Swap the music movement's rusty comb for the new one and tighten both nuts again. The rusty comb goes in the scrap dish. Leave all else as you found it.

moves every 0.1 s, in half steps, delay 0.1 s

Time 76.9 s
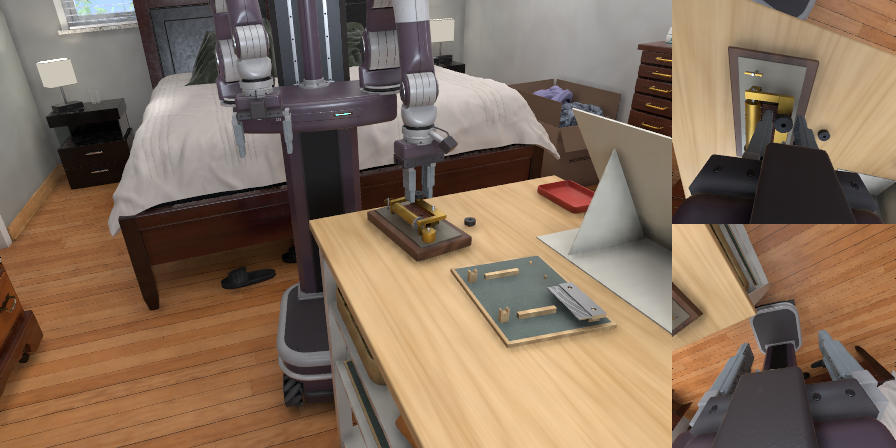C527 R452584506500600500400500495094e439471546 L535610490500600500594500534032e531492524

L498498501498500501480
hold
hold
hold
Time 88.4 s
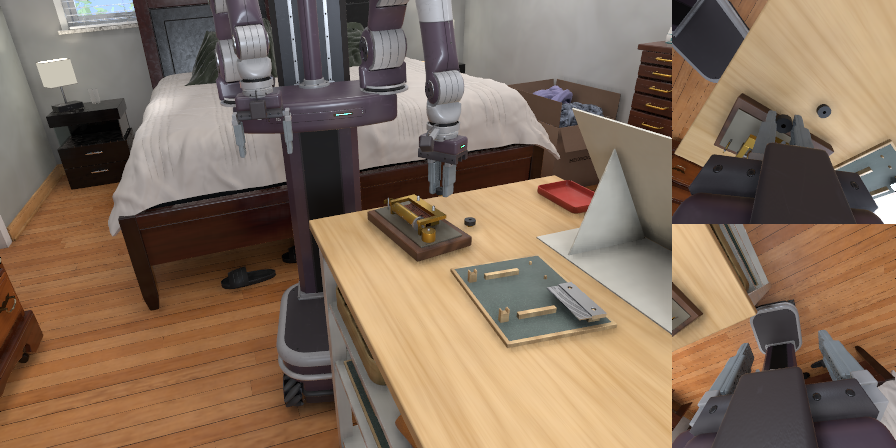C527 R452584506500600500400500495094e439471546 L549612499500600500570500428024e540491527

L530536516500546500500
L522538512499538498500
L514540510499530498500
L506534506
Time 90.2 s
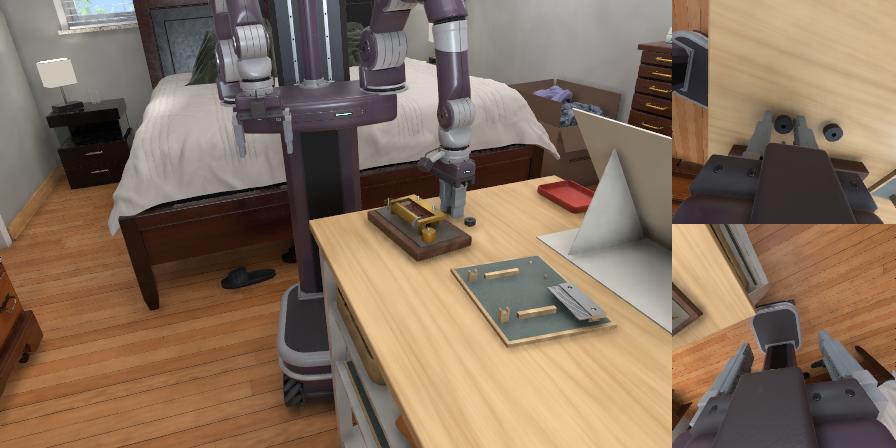C527 R452584506500600500400500495094e439471546 L556626502500600500539500408033e547503522

L498482501
L497464502500502500500
L492450496500520500500
L484446487500540500500
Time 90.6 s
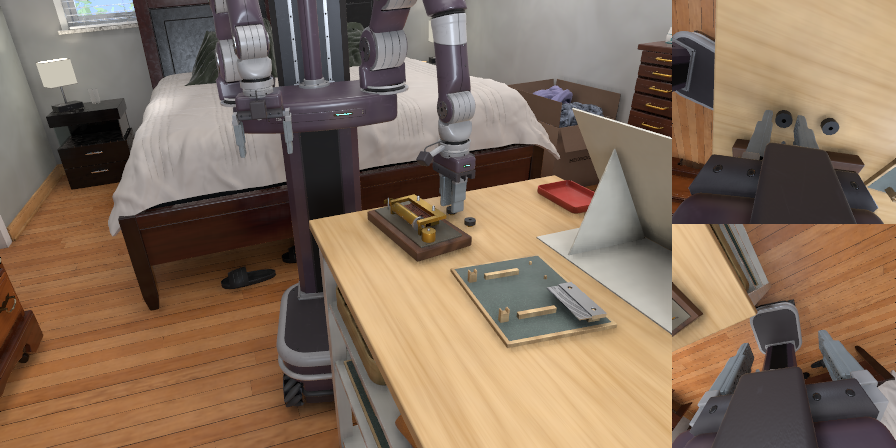C527 R452584506500600500400500495094e439471546 L555620502500600500534500406033e546498525

L476446475500564500500
L467452469500580500500
L464458464500592500500
L460462462500596500500
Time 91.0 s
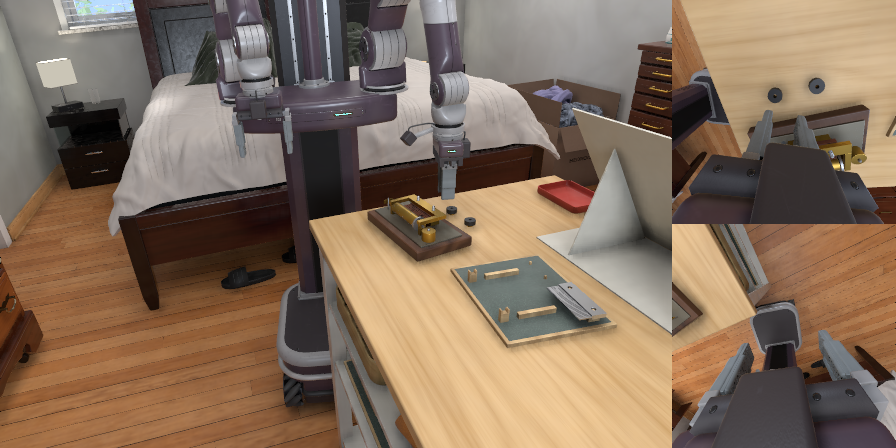C527 R452584506500600500400500495094e439471546 L550611497500600500490500401033e541492527

L460466462501598502500
L459470460501596502500
L461478459500588500500
L463486462498578501500
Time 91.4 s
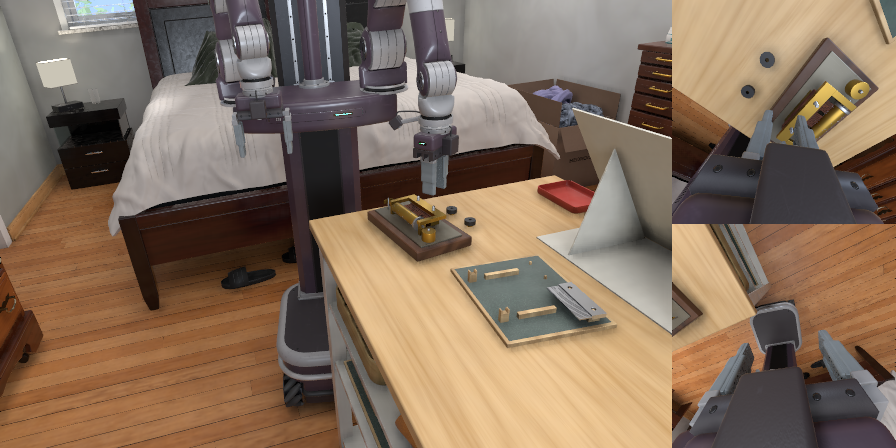C527 R452584506500600500400500495094e439471546 L542605488500600500428501430033e535489526

L474498476498556501500
L486510490500532500500
L494512499500514500500
L500506500
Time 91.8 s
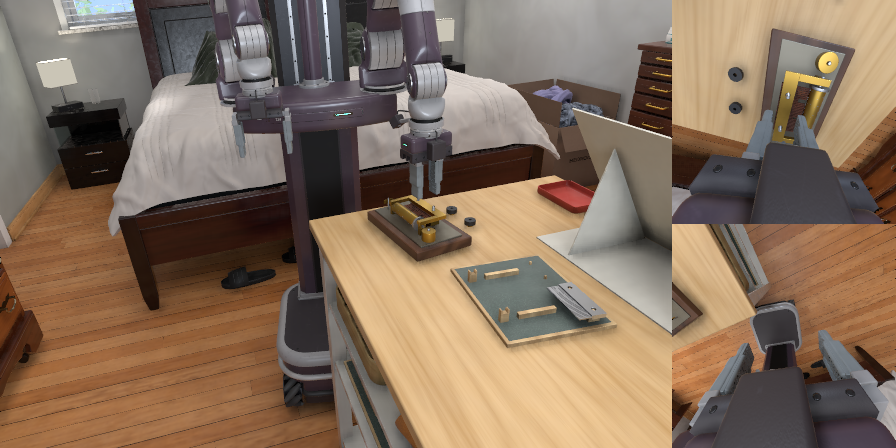C527 R452584506500600500400500495094e439471546 L537605484501600500409501459033e532491524

hold
hold
L499498503
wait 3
L499512503
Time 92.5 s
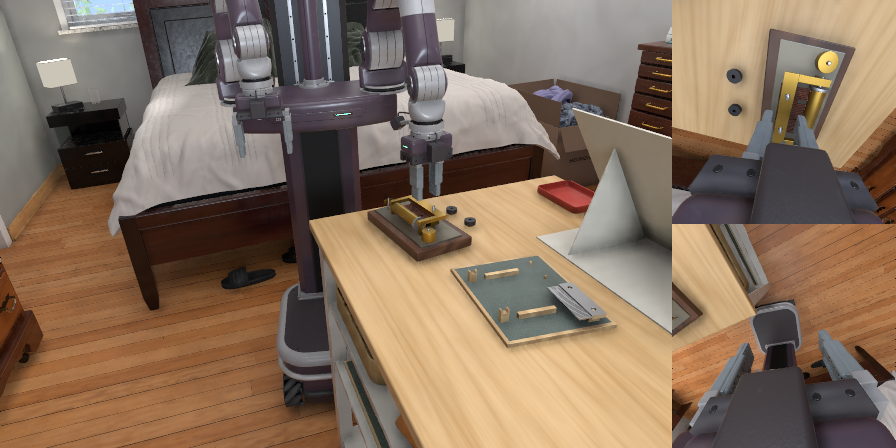C527 R452584506500600500400500495094e439471546 L538606483500600500408500460033e532491523

L501524504
L499526503
L499520503
L499514503
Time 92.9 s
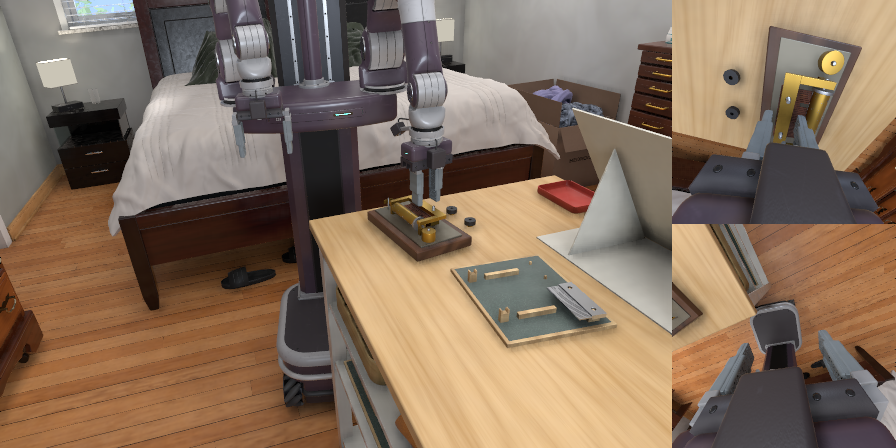C527 R452584506500600500400500495094e439471546 L538610484500600500408500460033e532494521

L499510503
hold
hold
L500498500500500500476
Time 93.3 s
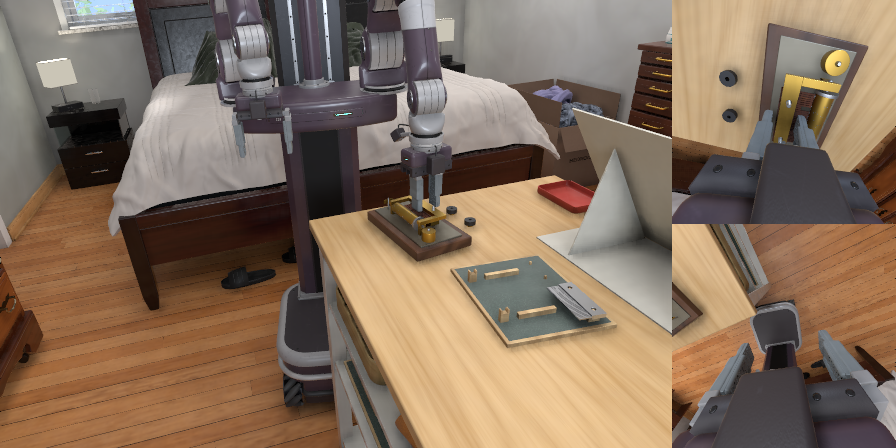C527 R452584506500600500400500495094e439471546 L538613484500600500408500460033e532496520

hold
hold
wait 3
L498484501
L498472501
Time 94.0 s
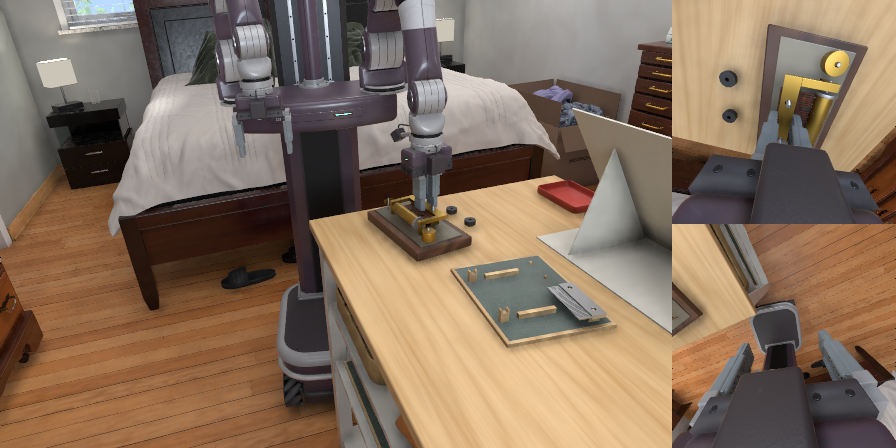C527 R452584506500600500400500495094e439471546 L538612484500600500408500460019e532496520

L498466501
L499472503
L499482503
hold
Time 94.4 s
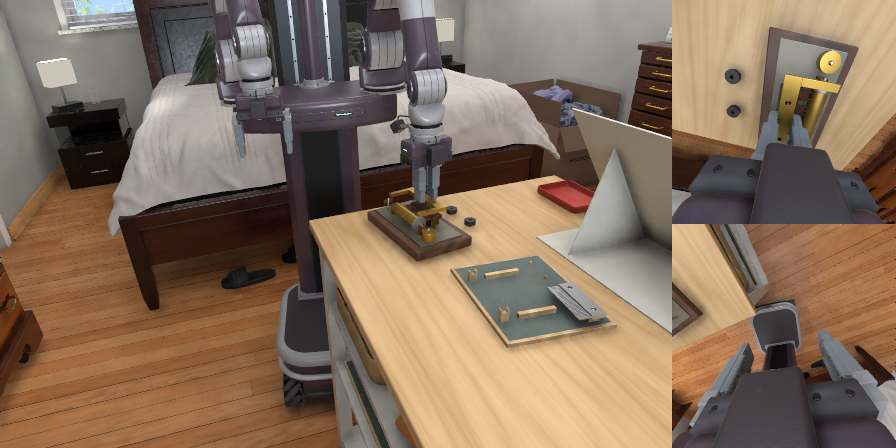C527 R452584506500600500400500495094e439471546 L537607484500600500408500460019e532492523

hold
L493488490
L486480476
L475480452
